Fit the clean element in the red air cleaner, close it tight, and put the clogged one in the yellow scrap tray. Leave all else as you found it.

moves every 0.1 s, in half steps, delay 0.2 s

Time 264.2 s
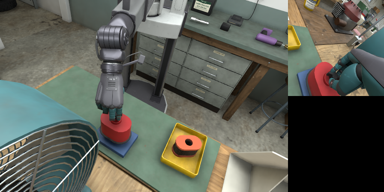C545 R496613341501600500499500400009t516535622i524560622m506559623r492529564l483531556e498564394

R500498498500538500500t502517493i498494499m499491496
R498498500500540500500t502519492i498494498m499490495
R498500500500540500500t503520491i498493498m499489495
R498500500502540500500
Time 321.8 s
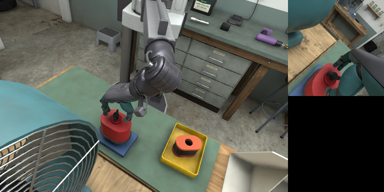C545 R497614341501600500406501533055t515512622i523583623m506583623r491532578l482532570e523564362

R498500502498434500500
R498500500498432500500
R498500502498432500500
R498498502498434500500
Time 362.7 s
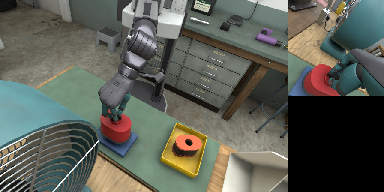C545 R497614341500600500431500427009t516535622i524558622m506559623r492528564l483531556e514564389

R498498500502538500500
R498498500502538500500
R498498500500538500500
R498498502500538500500
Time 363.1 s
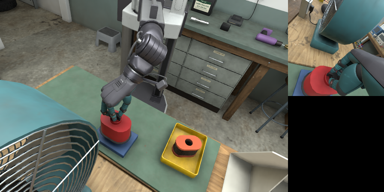C545 R497614341500600500414500450009t516535622i524559622m506559623r492528564l483531556e519564384

R498498502502538500500
R498498500502540500500
R498498500500540500500
R498498502500538500500
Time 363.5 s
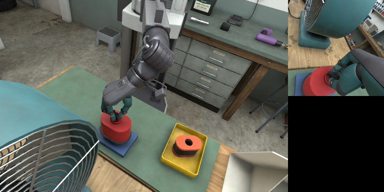C545 R497614341500600500403500476009t516535622i524559622m506559623r492528564l483531556e522564377

R498498502500538500500
R498498502502538498500
R498498502502538498500
R498498500500538500500
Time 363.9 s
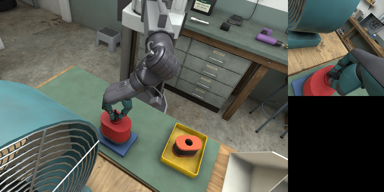C545 R497614341500600500400500504009t516535622i524559622m506559623r492528564l483531556e524564369

R498498500500538500500
R498498500500538500500
R498498500502534500500
R498498502502528500500
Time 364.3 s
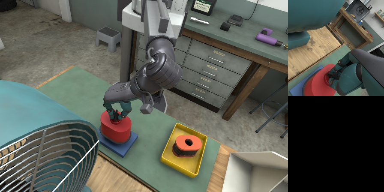C545 R497614341500600500405500531009t516535622i524559622m506559623r492528564l483531556e523564361

R498498502500518498500
hold
Rt501515494i498494499
R498496502500500500500t502517493i498493498m500492496
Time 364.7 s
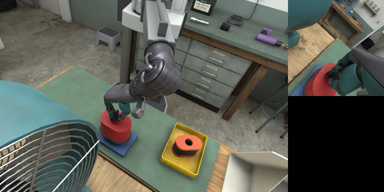C545 R497614341500600500410500544009t516535622i524559622m506559623r492528564l483531556e522564358

Rt502519492i498492498m500490496
Rt501510496i499496499m500495498
Rt500499500i501500500m499500500r500501500
Rm499501500r500501500
Rt500499500i500501500m500501500r500499500
Ri499501500m500501500r500499500
Rt500499500i499502501m500502500
R498500500t500496500i500505501m500505500
Rt500491500i500513501m500508500r500500503l499501504
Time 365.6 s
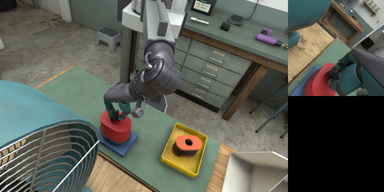C545 R497614341500600500410500544014t516532622i524561623m506561623r493528564l483531557e522564358

Rt499490500i500513500m500511500r499502509l499500506
Rt499489500i500512500m500512500r499502507l500500510
Rt499490500i500509499m501512500r499502508l500501507
Rt500490500i500508499m501510500r499502506l500501508
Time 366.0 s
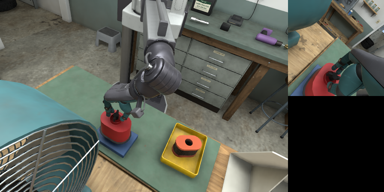C545 R497614341500600500410500544036t515522622i524575624m506573623r492529571l482531563e523564358

Rr500501503l500500505
Rm500503500r500501502l500500504
Rr500500501
hold
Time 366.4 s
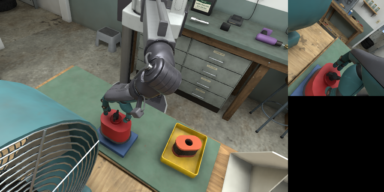C545 R497614341500600500410500544054t515513622i524582623m507582623r492531577l482532570e522564358

R498498500500494500500
R496498499500482500500
R496500501500466500500
R498500502500448500500
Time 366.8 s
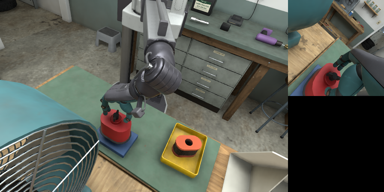C545 R497614341500600500408500539055t515513622i524583623m506583623r491531578l482532570e523564359

R498500502500436500500
R498500500500432500500
R498500500498432500500
R498500500498432500500
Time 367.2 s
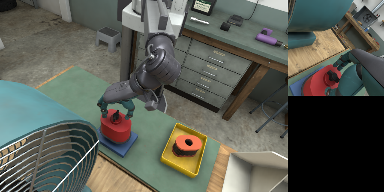C545 R496614341500600501400500498055t515513622i524583623m506583623r491531578l482532570e523564370

R498500502498432500500
R498500502498434500500
R498498502498434500500
R498498500498432498500
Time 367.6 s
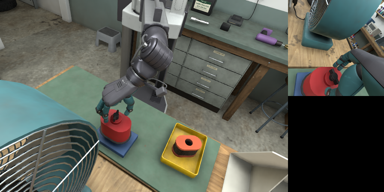C545 R496614341500600501410500456055t515513622i524583623m506583623r491531578l482532570e520564380

R496498499498432498500
R498500500498432500500
R498500500498432500500
R498500500500432498500
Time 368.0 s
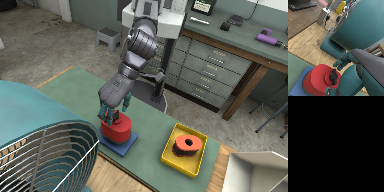C545 R497614341500600500446500416055t515513622i524583623m506583623r491531578l482532570e510564391

R496500499500432498500
R496500499498432498500
R498500500498432498500
R498500500500432498500
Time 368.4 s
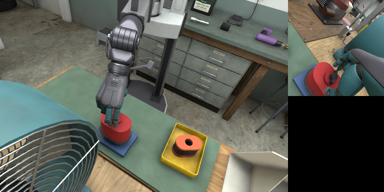C545 R497614341499600500492500400055t515513622i524583623m506583623r491531578l482532570e499564394

R496500499500432498500
R496500497500432498500
R498500500500432498500
R498500500501432496500
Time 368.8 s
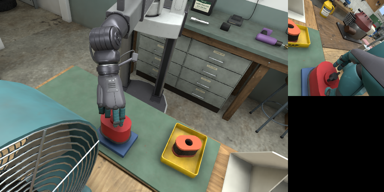C545 R496614341499600500540500408055t515513622i524583623m506583623r491531578l482532570e488564390

R498498500501432496500
R498500498500430498500
R498500500500438498500
R498500500502450498500
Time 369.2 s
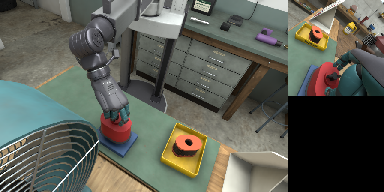C545 R496614341500600499579500438055t515513622i524583623m506583623r491531578l482532570e479564380

R498498500502464498500
R498498498502476498500
R498500500500486498500
R498500500500494500500
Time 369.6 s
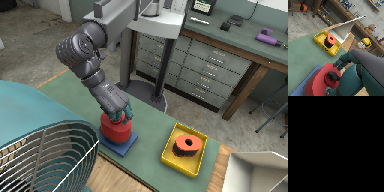C545 R496614341500600500592500461055t515513622i524583623m506583623r491531578l482532570e476564373

hold
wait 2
Rt500504500i500496500m500496500
Rt500506500i500495500m500495500
Ri500495500m500495500
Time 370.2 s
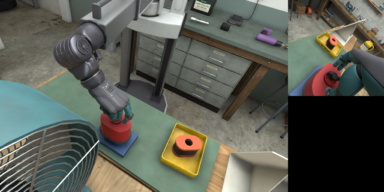C545 R496614341500600500594500465054t515513622i524582623m506582623r491531578l482532570e476564372

Rt500502500i500495500m500495500
Ri500495500m500495500
Rt500500499i500495500m500495500
Rt500502500i500495500m500495500
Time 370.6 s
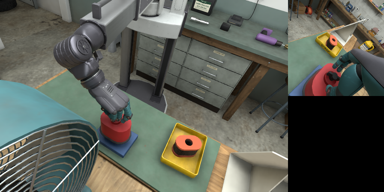C545 R496614341500600500594500465042t515518622i524575623m506575623r491531578l482532570e476564372

Rt500503500i500495500m500495500
Rt500504500i500495500m500495500
Rt500505500i500495500m500495500
Rt500505500i500495500m500495500
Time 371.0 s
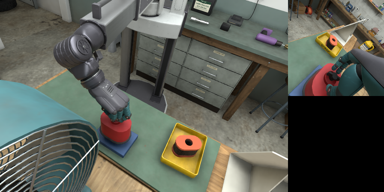C545 R496614341500600500594500465034t515520622i524569623m506569623r491531578l482532570e476564372

Rt500505500i500495500m500495500
Rt500505500i500495500m500495500
Rt500505500i500495499m500495500
Rt499505500i500495499m500495500
